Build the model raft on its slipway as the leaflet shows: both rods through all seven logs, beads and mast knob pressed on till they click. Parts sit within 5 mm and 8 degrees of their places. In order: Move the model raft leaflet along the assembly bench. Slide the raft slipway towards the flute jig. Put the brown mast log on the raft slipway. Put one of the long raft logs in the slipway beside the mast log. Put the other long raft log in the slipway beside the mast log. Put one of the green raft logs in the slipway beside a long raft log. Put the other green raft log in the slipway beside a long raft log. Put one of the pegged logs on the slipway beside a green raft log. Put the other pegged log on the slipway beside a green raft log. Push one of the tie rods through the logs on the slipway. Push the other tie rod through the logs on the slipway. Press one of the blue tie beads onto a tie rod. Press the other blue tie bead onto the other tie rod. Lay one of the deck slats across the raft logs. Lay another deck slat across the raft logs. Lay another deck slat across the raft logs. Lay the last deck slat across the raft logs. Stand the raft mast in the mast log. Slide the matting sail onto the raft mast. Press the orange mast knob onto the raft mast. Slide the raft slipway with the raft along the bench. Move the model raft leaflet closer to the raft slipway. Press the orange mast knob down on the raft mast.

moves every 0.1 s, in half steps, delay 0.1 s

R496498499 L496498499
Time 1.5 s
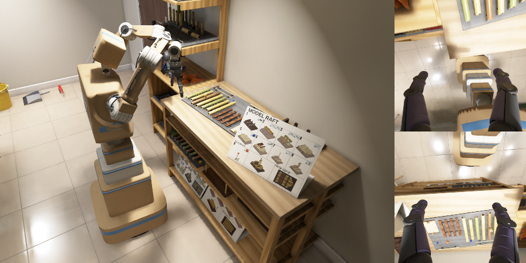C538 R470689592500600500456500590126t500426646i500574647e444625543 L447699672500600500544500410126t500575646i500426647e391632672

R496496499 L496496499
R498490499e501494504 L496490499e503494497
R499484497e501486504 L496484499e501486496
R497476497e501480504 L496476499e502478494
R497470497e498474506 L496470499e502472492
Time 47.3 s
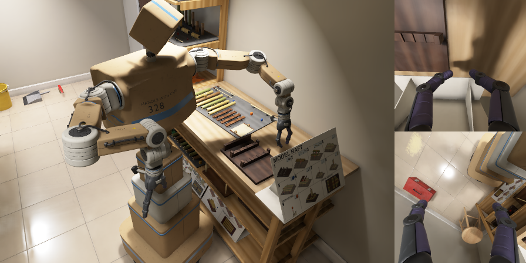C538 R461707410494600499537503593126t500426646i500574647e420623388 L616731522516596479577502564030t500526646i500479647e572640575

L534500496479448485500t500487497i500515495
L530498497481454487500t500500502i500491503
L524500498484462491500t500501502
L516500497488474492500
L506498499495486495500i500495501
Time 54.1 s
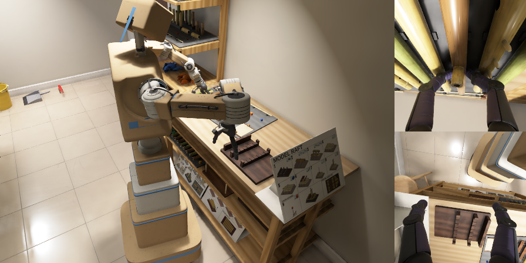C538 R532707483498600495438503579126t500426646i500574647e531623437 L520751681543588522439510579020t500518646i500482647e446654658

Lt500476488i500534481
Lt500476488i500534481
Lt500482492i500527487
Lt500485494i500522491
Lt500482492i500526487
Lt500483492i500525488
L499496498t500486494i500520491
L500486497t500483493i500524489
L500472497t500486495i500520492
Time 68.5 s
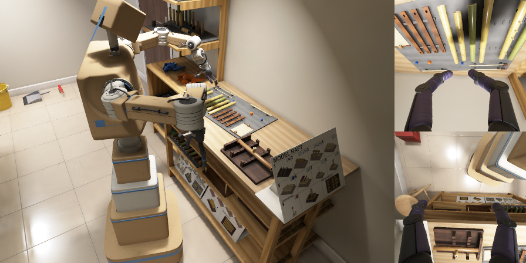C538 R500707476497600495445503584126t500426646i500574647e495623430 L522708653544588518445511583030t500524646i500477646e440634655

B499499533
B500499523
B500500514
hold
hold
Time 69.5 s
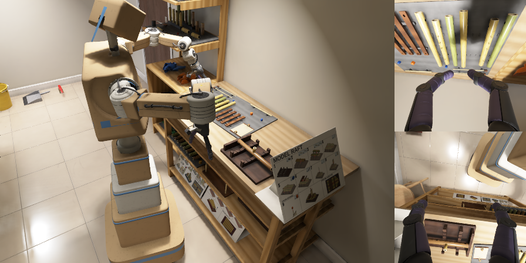C538 R503707483498600495439503579126t500426646i500574647e502623437 L512713661543588522439510578021t500520645i500482645e430636656

L497574497t500502501i500496501
L497568497i500496502
L497554497
L497536497502500499500
L497518497
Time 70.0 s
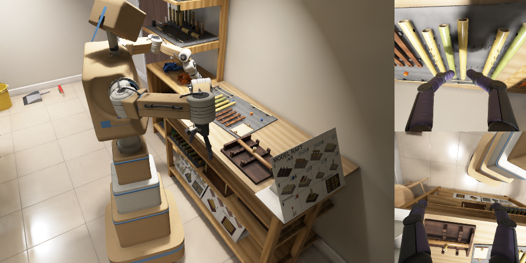C538 R503707483498600495439503579126t500426646i500574647e502623437 L512731661542588522439510578023t500521646i500481647e432645654

Li500499500
hold
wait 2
L497496500
L496496501
hold
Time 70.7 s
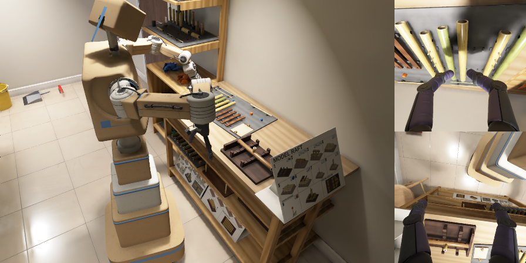C538 R503707483498600495439503579126t500426646i500574647e502623437 L512732661543588522439510578025t500521646i500480647e432647653

hold
hold
L499520498
L499544498
L497552497
L496550498
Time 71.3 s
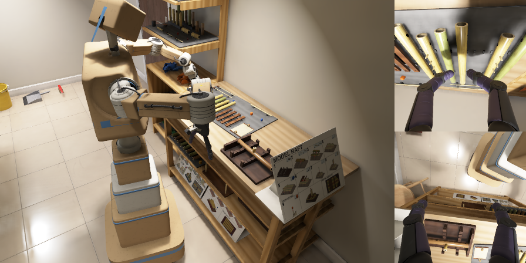C538 R503707483498600495439503579126t500426646i500574647e502623437 L512739661543588522439510578025t500521646i500480647e433651651

L496542498
L499532498
L497528497e516516481
L497524500
L499514498
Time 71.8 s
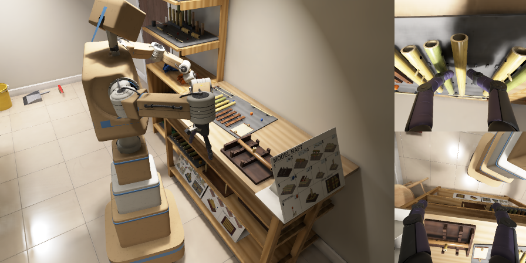C538 R503707483498600495439503579126t500426646i500574647e502623437 L512749661543588522439510579025t500521646i500480647e435656648

hold
hold
hold
Lt500496500i500505500
hold
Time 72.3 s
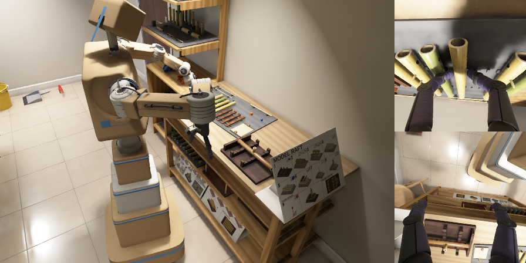C538 R503707483498600495439503579126t500426646i500574647e502623437 L512751661543588522439510578024t500521646i500480647e436657647

Lt500496500i500505500
Lt500494498i500509497
Lt500483492i500526487
Lt500472485i500540475
Lt500470483i500542472
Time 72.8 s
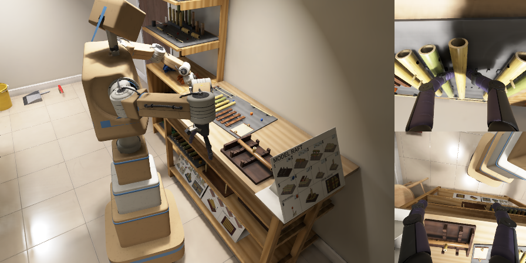C538 R503707483498600495439503579126t500426646i500574647e502623437 L512751661543588522439510579018t500518646i500483646e436657647

Li500542473
Lt500476488i500536480
Lt500482492i500528486
Lt500487495i500521491
hold
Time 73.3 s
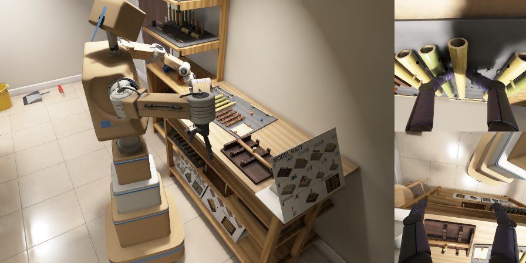C538 R503707483498600495439503579126t500426646i500574647e502623437 L512751661543588522439510579017t500517645i500483646e436657647

L497490497
L497478497
L499464498
L499454498
L499436498
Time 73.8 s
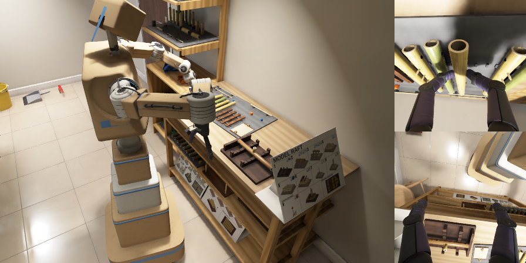C538 R503707483498600495439503579126t500426646i500574647e502623437 L512745661543588522439510579018t500518645i500483646e434653650

L496420498
L497418497t500484494i500523490
L499432498t500481492i500527487
L499454498t500478490i500531484
L497476500t500475488i500535481
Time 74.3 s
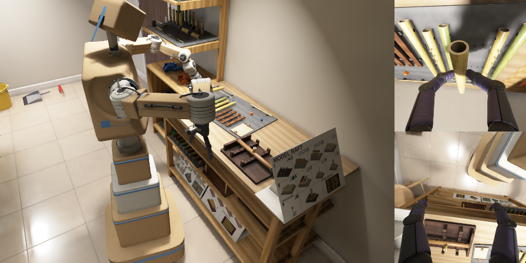C538 R503707483498600495439503579126t500426646i500574647e502623437 L512727661543587522439510579018t500518645i500483646e432644654

Lt500476489i500534482
Lt500482492i500526488
Lt500486495i500521492
L499484498
L499462498i500521491e504478502
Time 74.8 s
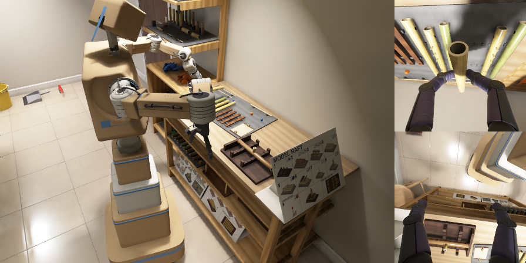C538 R503707483498600495439503579126t500426646i500574647e502623437 L512727661543588522439510579018t500518646i500483646e431644654

L497436497e501466504
L496414495e501456504
L499400483500510503500t500484493i500524489
L499404459499528508500t500481491i500528486
L500420435498542513500t500478489i500532483
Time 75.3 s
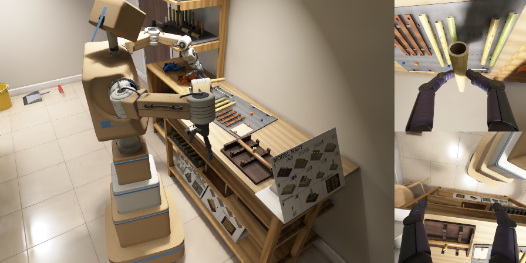C538 R503707483498600495439503579126t500426646i500574647e502623437 L512705657543589518446509584018t500518646i500483646e430632656

L501446418499552514500t500475488i500536480
L502464409497560515500t500473486i500539477
L500472408497562515500t500471484i500543473
L502472407499562517500e544464462
L502472407499562517500e549456453
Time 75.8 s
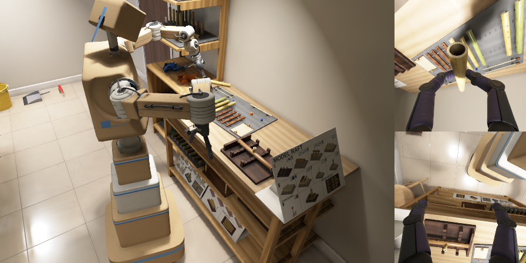C538 R503707483498600495439503579126t500426646i500574647e502623437 L512695633534594496495506600017t500517645i500483646e437624651

L502472409497560515500e550460447
L500476413497556515500e549466443
L500478429498548513500t500473486i500540476e544466441
L500482445499536508500t500479490i500533483e537480450
L498488467498522504500t500485494i500524489e522490468
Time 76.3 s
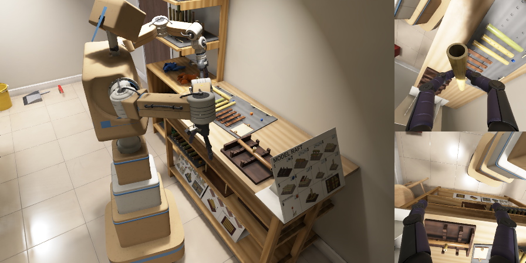C538 R503707483498600495439503579126t500426646i500574647e502623437 L513690614518597483537509592017t500517645i500483646e447615640

Lt500487495i500521491e514500483
hold
hold
L496498501500500500500
L496498498
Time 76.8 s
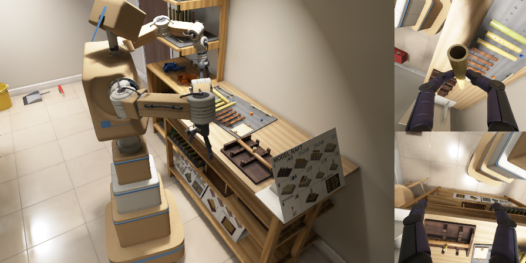C538 R503707483498600495439503579126t500426646i500574647e502623437 L513689611515597481544510589018t500518646i500483646e449614636

B501499497
B506497487
B512494473
B518491459
B522487447
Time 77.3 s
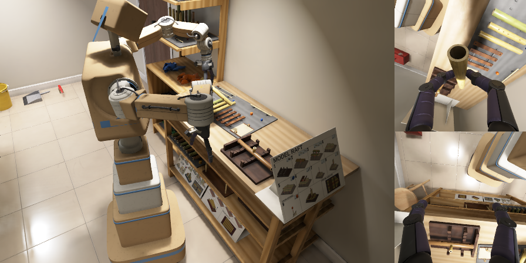C538 R504707477498600495444503582126t500426646i500574647e501623433 L521689605514597480549511587018t500518646i500483646e457614634

B526485438
B530483430
B531482427
B531482426
B529483430
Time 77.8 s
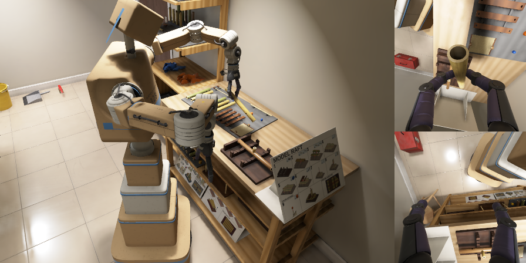C538 R506707446496600496468503595126t500426646i500574647e489623403 L557689564508597477570511570018t500518646i500483646e505614609

B526484437
B523487446
B519490456
B513493469
B506496485
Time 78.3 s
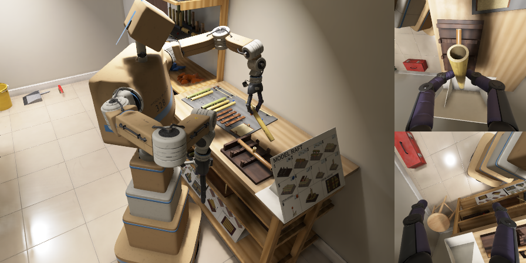C538 R502707426495600497486502599126t500426646i500574647e478623387 L574689533504597476582510556018t500518646i500483646e531614587

hold
hold
hold
hold
hold
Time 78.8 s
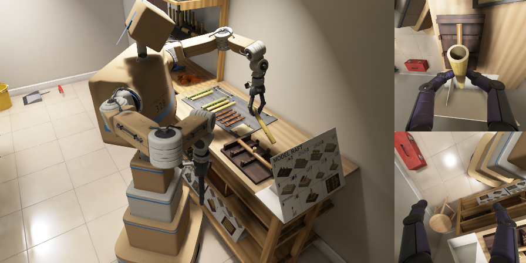C538 R501707426495600497487503599126t500426646i500574647e477623386 L574689532504597476583510556018t500518646i500483646e532614585

hold
hold
hold
hold
L497516501
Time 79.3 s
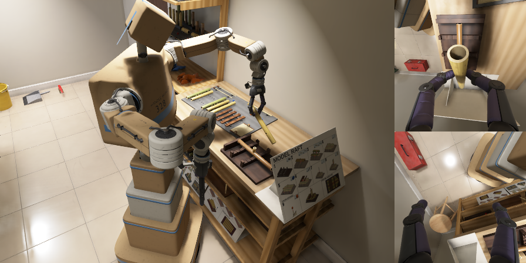C538 R502707426495600497487503599126t500426646i500574647e477623386 L574689532504597476582510556018t500518646i500483646e532614585

L497536501
L497558501
L497570503
L497576503
L497570503t500482492i500525488
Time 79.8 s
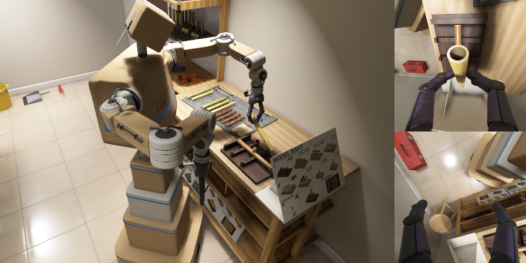C538 R502707426495600497487503599126t500426646i500574647e477623386 L574703532503597476583511555018t500518646i500483646e533621586

L497554501501500498500t500479490i500529485
L497538501t500477488i500533482
L496518501t500478489i500532483
Lt500484493i500524489
Lt500487495i500521491
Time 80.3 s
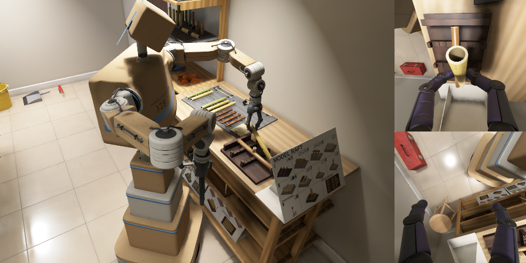C538 R502707426495600497487503599126t500426646i500574647e477623386 L574714532504597477583510555017t500517645i500483646e534629585

L497498501
hold
L497502501495500496500
L497506503489500494500
L494512504486500491500
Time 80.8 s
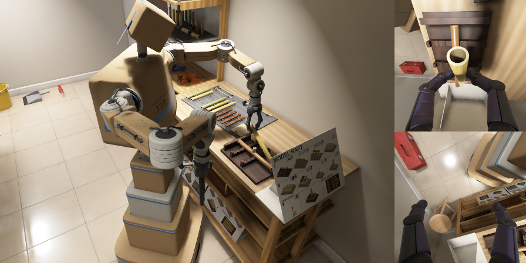C538 R502707425495600497487503599126t500426646i500574647e477623386 L574715532506596473583510555018t500518646i500483646e533631588

L496514505483500488500
L497516503481500489500
L497514503481498489500t500484493i500523490
L495510502484498490500t500481491i500527487
L495506502490500492500t500486494i500521491
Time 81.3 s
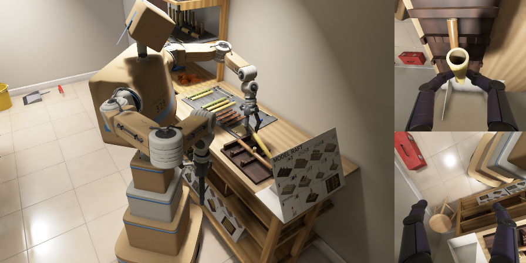C538 R502707426495600497487503599126t500426646i500574647e477623386 L574720532515591460583510554018t500518646i500483646e531636599

L497502501495500496500
L498500499496500499500
hold
hold
hold
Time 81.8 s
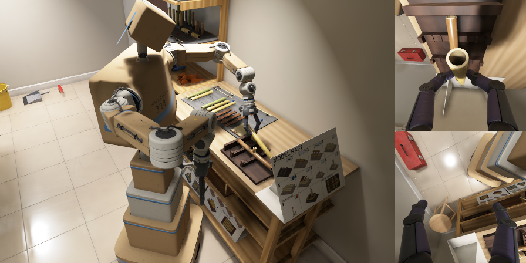C538 R502707426495600497487503599126t500426646i500574647e477623386 L574720532517589457584510554018t500518645i500483646e529638603

L497496501
L497506501499500497500
L496524501495500496500
L496538501491500495500
L497538501493498495500
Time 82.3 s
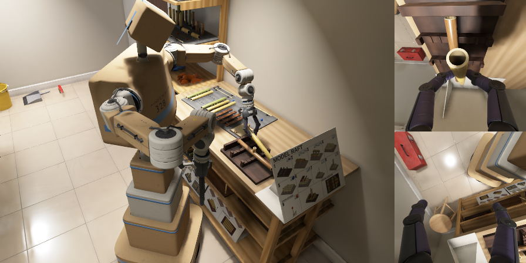C538 R502707426495600497487503599126t500426646i500574647e477623386 L574725532519587454584510554018t500518645i500483646e528642604

L497536501497498497500t500484494i500523490
L496536501499500497500t500486494i500521491
L496534501
L497530501
L497522501
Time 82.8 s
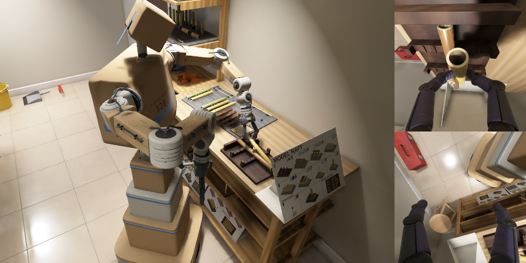C538 R502707426495600497487503599126t500426646i500574647e477623386 L574735532520586453584510554018t500518645i500483646e528648604

L498514499e501506490
L496508501e503500491
hold
hold
hold
Lt500493497i500511496
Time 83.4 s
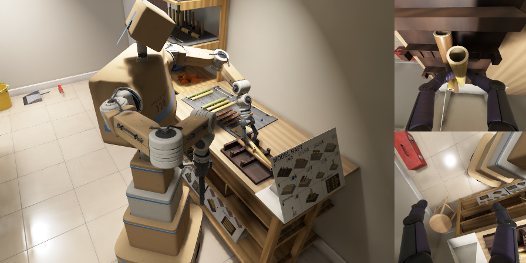C538 R502707426495600497487503599126t500426646i500574647e477623386 L574738532521586453584510554019t500518646i500483646e528649602

Lt500499500i500501500
Lt500502500i500498500
Lt500504500i500496500
Lt500504500i500496500
Li500497500
Lt500501500
Li500498500
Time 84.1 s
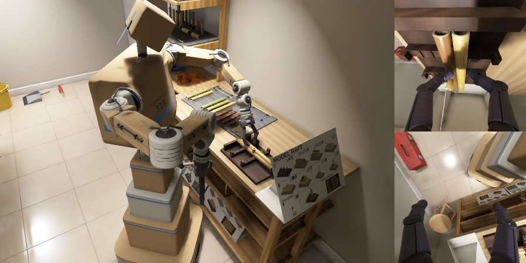C538 R502707426495600497487503599126t500426646i500574647e477623386 L574738532521586453584510554027t500523646i500479647e528649602

Lt500499500
hold
hold
hold
L496490501
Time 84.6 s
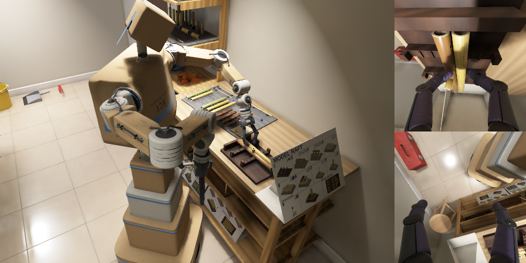C538 R502707426495600497487503599126t500426646i500574647e477623386 L574738532521586453584510554028t500522646i500478646e528649602

L494476500498500499500
L494464500t500501500i500499500
L493456502
L496440501t500502500
L497420501
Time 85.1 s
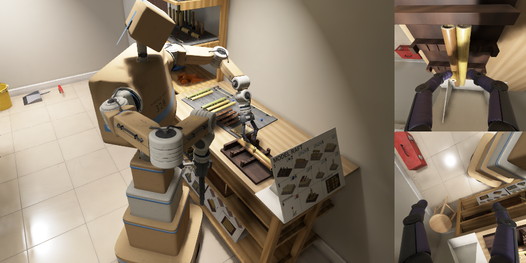C538 R502707426495600497487503599126t500426646i500574647e477623386 L572730532521585452584510554029t500523646i500477646e527646605

L497404509500496500500
L498396523499486502500
L500416549499472502500
L499454580501452504500
L501484600501440504500e467484550
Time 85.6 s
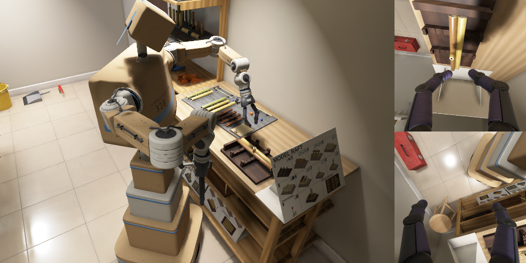C538 R502707426495600497487503599126t500426646i500574647e477623386 L573708540528585455574510566031t500524646i500477646e524634614

L502494607501436504500e466488549
L500498606501434504500
L500498606503434503500
L502496603503436503500
L503498599503440503500
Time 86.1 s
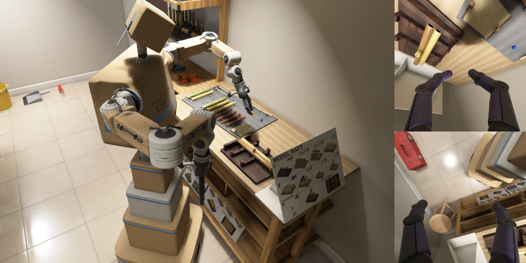C538 R502707426495600497487503599126t500426646i500574647e477623386 L575707569545587479523512597031t500524646i500477646e515632627

L502498584503448503500
L501498564501460503500
L500496536502476501500
L499496515502490501500
hold
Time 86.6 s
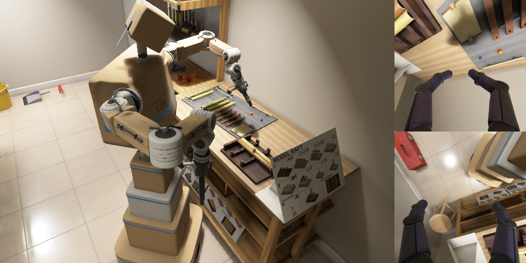C538 R502707426495600497487503599126t500426646i500574647e477623387 L576707587548588496487511599031t500524646i500477646e511632631

hold
hold
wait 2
L498498495
hold
hold
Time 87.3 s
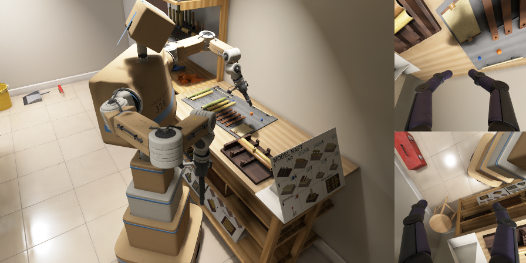C538 R502707426495600497487503599126t500426646i500574647e477623387 L576707587548588497487511599031t500524646i500477646e511632631

hold
B501499503
B502498513
B504496528
B506494542
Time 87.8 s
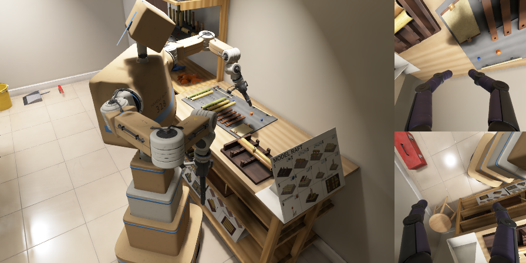C538 R504707427496600497484503599126t500426646i500574647e483623387 L574707589548588498485511598031t500524646i500477646e507632632

B507492554
B509491564
B510490569
B511490574
B511490575
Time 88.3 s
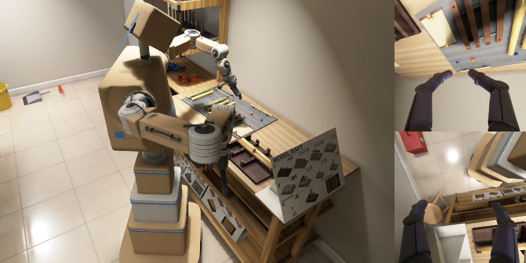C538 R522707436496600496465503594126t500426646i500574647e507623392 L560707609547588507466511593031t500524646i500477646e487632638

B510490572
B509490565
B508492556
B506494543
B504495531
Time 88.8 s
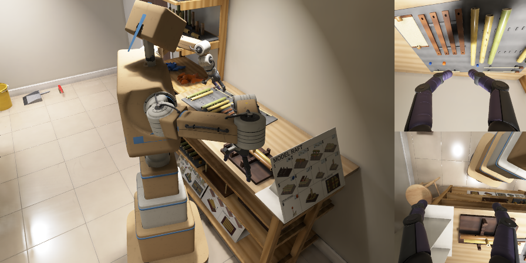C538 R543707453497600495443503582126t500426646i500574647e539623407 L536707629544588518444511582031t500524646i500477646e458632640

B502498515
hold
hold
hold
hold
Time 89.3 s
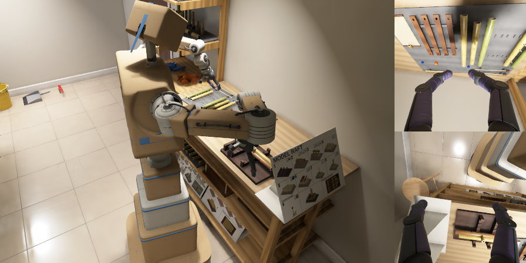C538 R546707458498600495438503579126t500426646i500574647e545623411 L529707634543588521439511579031t500524646i500477646e451632639

L499514498i500501500
L499536498t500492498i500513497
L499556498t500497500i500503500
L500570497t500489497i500516495
L500574497t500502501i500496501
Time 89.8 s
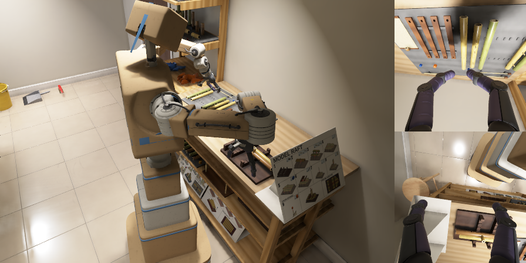C538 R547707458498600495439503579126t500426646i500574647e545623411 L530717633543588521439511579020t500520645i500483645e453637639

L499568498
L499556498t500505502i500492503
L499538498502498499500
L497518497
hold
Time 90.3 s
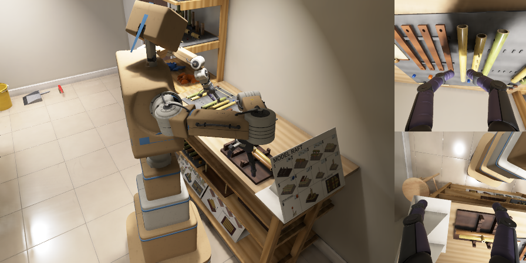C538 R546707458498600495439503579126t500426646i500574647e545623411 L530732634542588522439510578024t500521646i500480647e455643638

hold
hold
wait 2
L497496500
hold
hold
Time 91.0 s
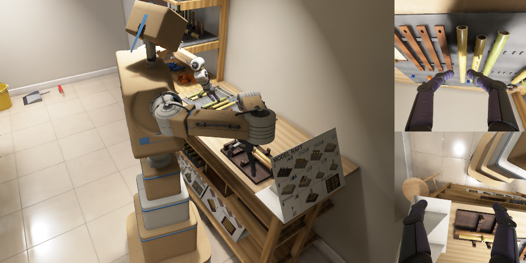C538 R547707458498600495439503579126t500426646i500574647e545623411 L530732634543588522439510578025t500521646i500480647e455644638

hold
L499520498
L499544498e516520491
L499552498e518522490
L500550497
L497542497
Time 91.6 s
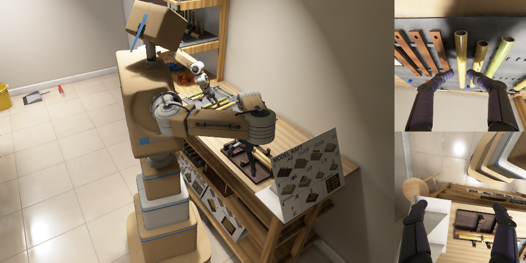C538 R547707458498600495439503579126t500426646i500574647e545623411 L530740634542588522438510578025t500521646i500480647e457647636

L497532497
L499528498
L499526498
L499514498
hold
